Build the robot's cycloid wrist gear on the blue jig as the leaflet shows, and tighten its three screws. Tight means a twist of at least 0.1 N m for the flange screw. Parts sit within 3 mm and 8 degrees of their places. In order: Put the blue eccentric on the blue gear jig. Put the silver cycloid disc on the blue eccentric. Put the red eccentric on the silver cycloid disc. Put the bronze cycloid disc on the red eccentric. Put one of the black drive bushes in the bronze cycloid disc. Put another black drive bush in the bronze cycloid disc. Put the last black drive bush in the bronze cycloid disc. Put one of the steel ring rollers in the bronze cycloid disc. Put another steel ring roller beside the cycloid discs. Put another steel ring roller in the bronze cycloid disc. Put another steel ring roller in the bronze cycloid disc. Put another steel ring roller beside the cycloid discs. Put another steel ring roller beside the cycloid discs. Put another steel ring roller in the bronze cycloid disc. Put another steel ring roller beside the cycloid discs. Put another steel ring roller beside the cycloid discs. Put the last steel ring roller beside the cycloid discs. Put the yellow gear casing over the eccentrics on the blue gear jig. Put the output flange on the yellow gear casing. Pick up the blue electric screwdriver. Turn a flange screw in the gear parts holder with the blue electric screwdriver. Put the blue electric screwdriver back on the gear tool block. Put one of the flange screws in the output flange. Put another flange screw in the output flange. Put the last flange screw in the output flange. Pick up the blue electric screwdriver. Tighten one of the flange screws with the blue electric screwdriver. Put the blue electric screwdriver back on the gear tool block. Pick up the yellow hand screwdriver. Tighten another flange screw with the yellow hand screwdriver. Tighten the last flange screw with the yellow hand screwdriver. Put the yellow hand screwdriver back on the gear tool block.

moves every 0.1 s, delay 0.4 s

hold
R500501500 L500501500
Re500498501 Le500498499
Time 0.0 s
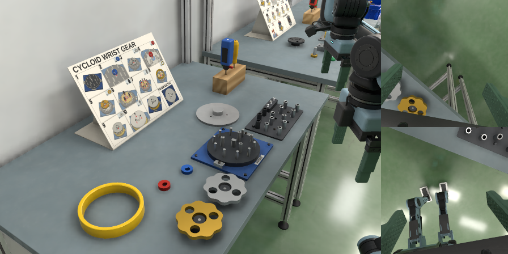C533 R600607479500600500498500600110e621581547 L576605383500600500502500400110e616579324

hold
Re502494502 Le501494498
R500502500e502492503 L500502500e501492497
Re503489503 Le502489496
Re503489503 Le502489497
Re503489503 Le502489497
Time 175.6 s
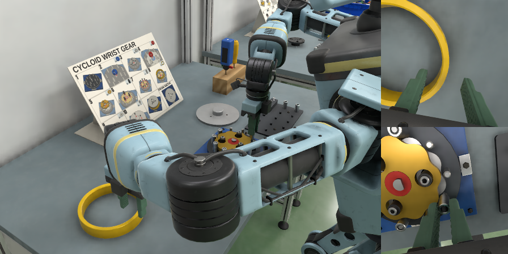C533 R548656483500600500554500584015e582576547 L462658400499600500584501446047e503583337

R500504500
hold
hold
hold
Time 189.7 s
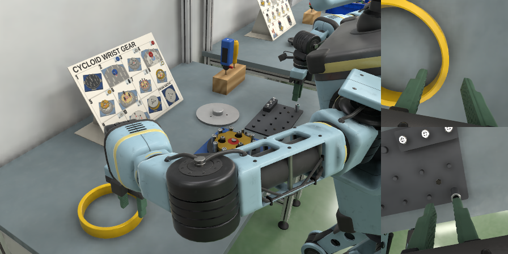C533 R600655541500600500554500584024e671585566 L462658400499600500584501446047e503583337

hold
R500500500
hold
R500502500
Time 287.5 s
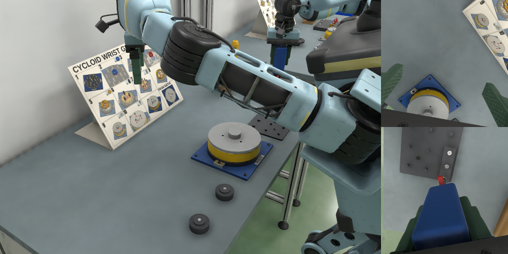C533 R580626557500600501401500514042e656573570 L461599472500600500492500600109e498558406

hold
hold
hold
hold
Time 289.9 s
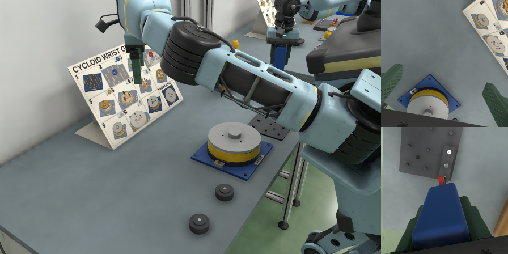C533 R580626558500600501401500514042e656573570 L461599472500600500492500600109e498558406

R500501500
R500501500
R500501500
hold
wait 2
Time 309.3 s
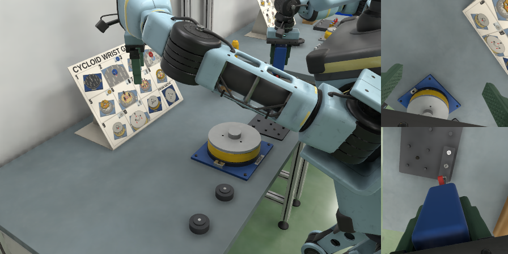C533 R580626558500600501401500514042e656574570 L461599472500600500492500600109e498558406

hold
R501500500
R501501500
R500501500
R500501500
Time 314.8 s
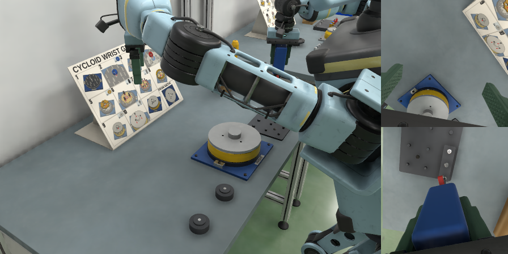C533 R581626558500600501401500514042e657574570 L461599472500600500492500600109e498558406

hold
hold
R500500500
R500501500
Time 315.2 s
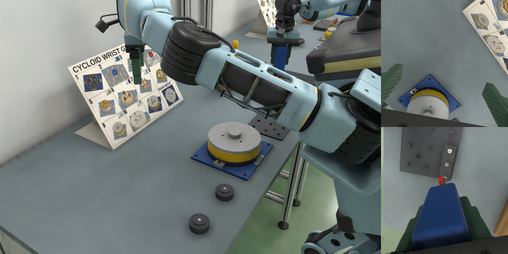C533 R581626558500600501401500514042e657574570 L461599472500600500492500600109e498558406

R500501500
R500501500
hold
hold
hold
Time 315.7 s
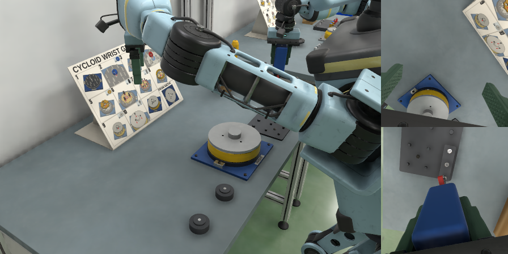C533 R581627558500600501401500514042e657574570 L461599472500600500492500600109e498558406

R500501500
hold
hold
R500500500
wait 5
R500499500
hold
R500498500
R501497500
hold
hold
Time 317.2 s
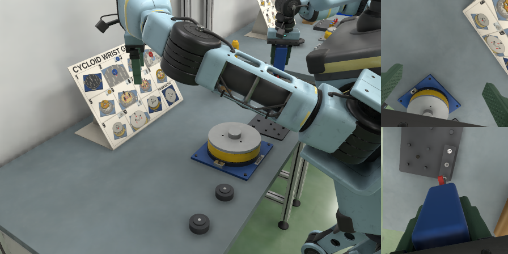C533 R581627558500600501401500514042e657574570 L461599472500600500492500600109e498558406

R501499499
hold
hold
hold
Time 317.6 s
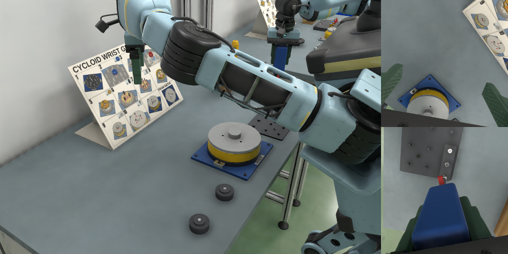C533 R581626558500600501401500514042e657574570 L461599472500600500492500600109e498558406

hold
R500500500
hold
R500501500
R500501500
R500501500
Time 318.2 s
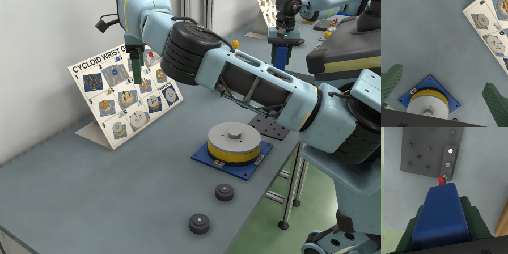C533 R581626558500600501401500514042e657574570 L461599472500600500492500600109e498558406

hold
R500501500
hold
hold
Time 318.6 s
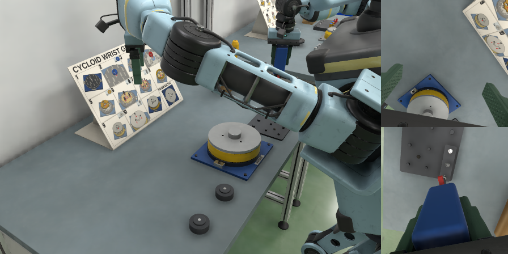C533 R581627558500600501401500514042e657574570 L461599472500600500492500600109e498558406

hold
R500500500
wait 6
R500499500
hold
R500498500
hold
R501498499
hold
hold
R500499499
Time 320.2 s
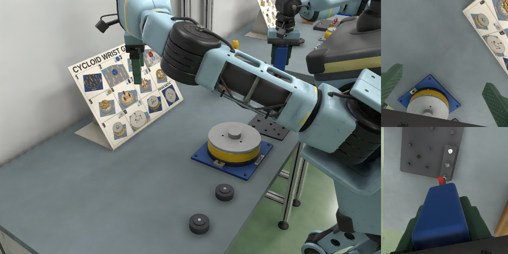C533 R581626558500600501401500514042e657574570 L461599472500600500492500600109e498558406

hold
hold
hold
hold
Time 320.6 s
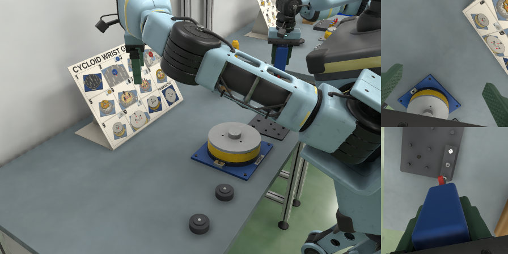C533 R581626558500600501401500514042e657574570 L461599472500600500492500600109e498558406

hold
R500500500
R500501500
R501501499
R501501499
hold
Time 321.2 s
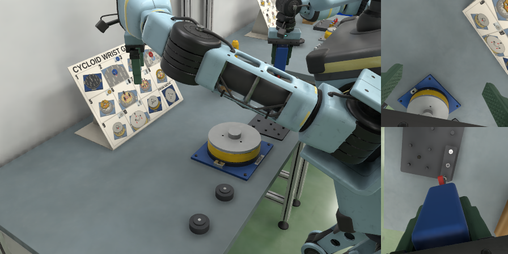C533 R581626558500600501401500514042e657574570 L461599472500600500492500600109e498558406

R500501500
hold
hold
R500500500
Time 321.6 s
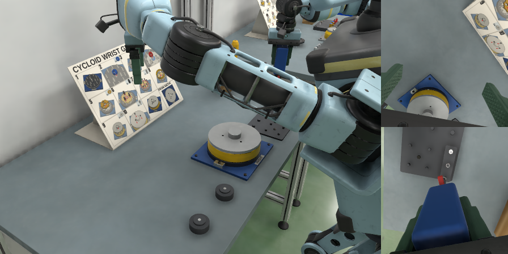C533 R581627558500600501401500514042e658575570 L461599472500600500492500600109e498558406

hold
hold
hold
hold
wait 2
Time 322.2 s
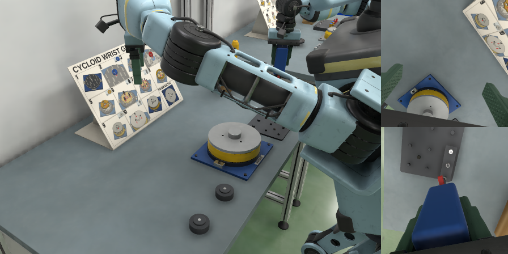C533 R581627558500600501401500514042e657574570 L461599472500600500492500600109e498558406

hold
R500499500
R500498500
hold
R500498499
hold
R500498499
R500499499
hold
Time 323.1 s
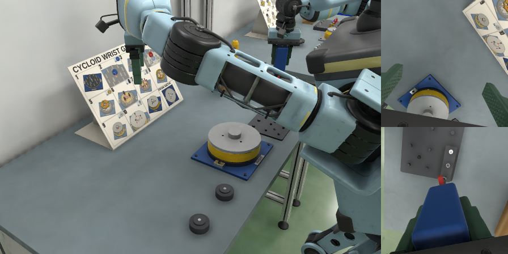C533 R581627558500600501401500514042e657574570 L461599472500600500492500600109e498558406

hold
hold
hold
R500500500
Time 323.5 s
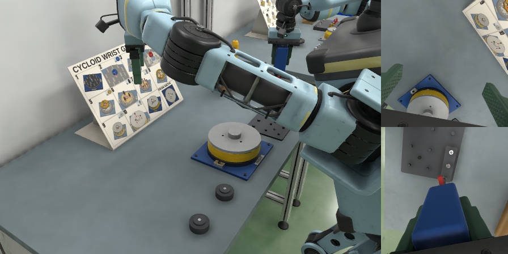C533 R581626557500600501401500514042e657574570 L461599472500600500492500600109e498558406

hold
R500501500
hold
R500501500
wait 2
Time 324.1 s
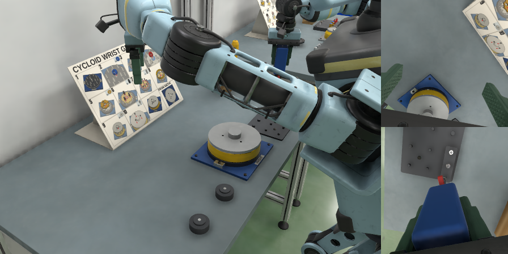C533 R581627557500600501401500514042e657574570 L461599472500600500492500600109e498558406

hold
R500500500
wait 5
R500501500
R500500500
hold
R500499500
R500498500
hold
R499498499
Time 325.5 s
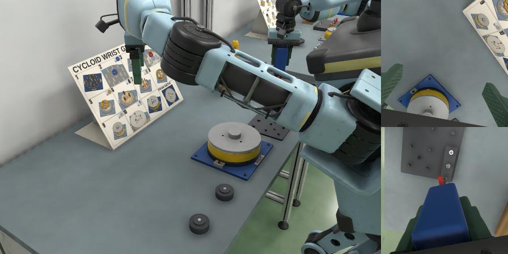C533 R581627557500600501401500514042e657574570 L461599472500600500492500600109e498558406

hold
R499499499
hold
hold
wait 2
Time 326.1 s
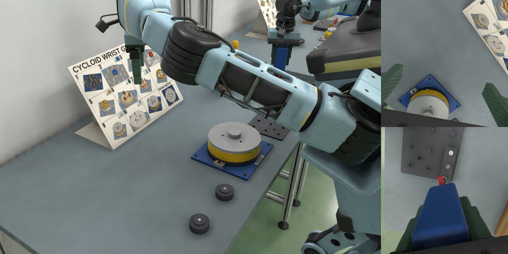C533 R581626557500600501401500514042e657574570 L461599472500600500492500600109e498558406

hold
R500500500
hold
R500501500
hold
R500501500
hold
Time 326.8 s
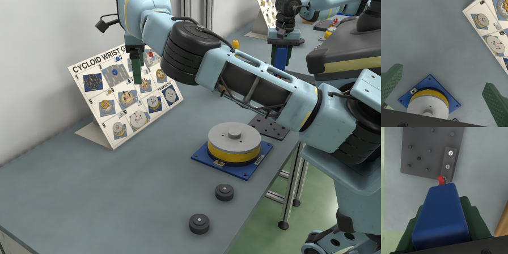C533 R581627557500600501401500514042e657574570 L461599472500600500492500600109e498558406

hold
hold
R500500500
hold
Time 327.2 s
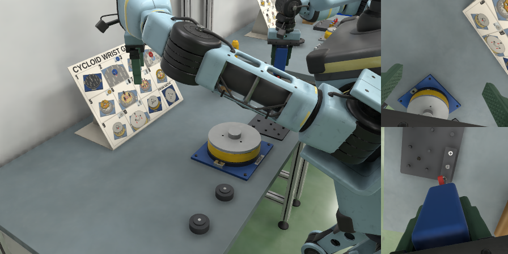C533 R581627557500600501401500514042e657574570 L461599472500600500492500600109e498558406

hold
R500499500
hold
hold
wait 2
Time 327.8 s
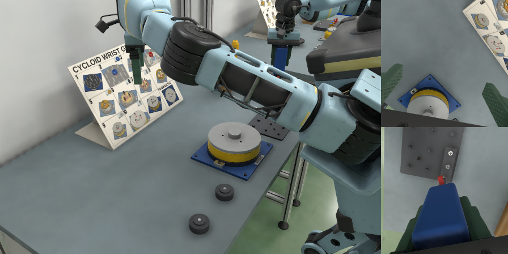C533 R581627557500600501401500514042e657574570 L461599472500600500492500600109e498558406

hold
hold
R500498500
hold
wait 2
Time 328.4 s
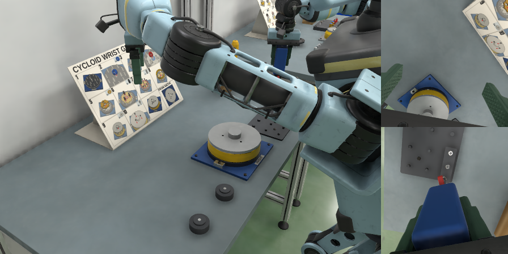C533 R581627557500600501401500514042e657574570 L461599472500600500492500600109e498558406

hold
hold
hold
hold
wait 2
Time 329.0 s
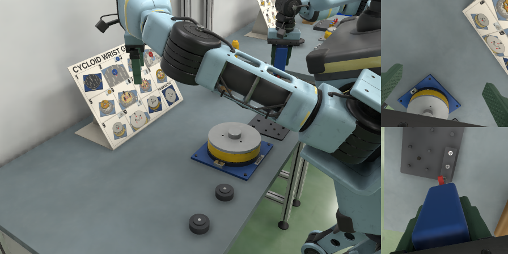C533 R581626557500600501401500514042e657574570 L461599472500600500492500600109e498558406

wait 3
R499499500
R499498501
R499497501
R499496501
R500495500
R500495500
hold
